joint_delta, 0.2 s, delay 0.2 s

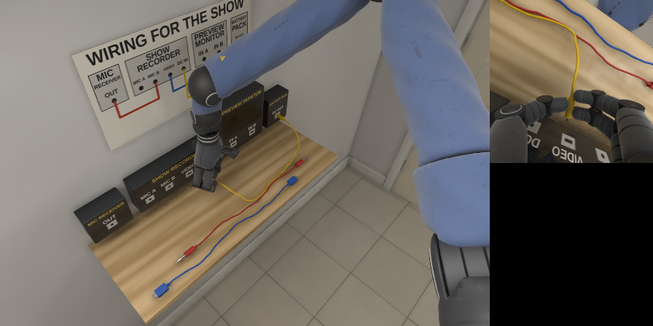R joints -31 122 9 114 -55 13 46, 615 -576 77, 3 0 -100, 9 100 0, 5, tips 0 -16 159, 15 12 160, -15 12 161. Torso joints 709. Base. Camera 351 42 850, 17 -67 -72, -97 -25 0

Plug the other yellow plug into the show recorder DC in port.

R510485493481481502573495t500504498i500498499m500497498 B500500500
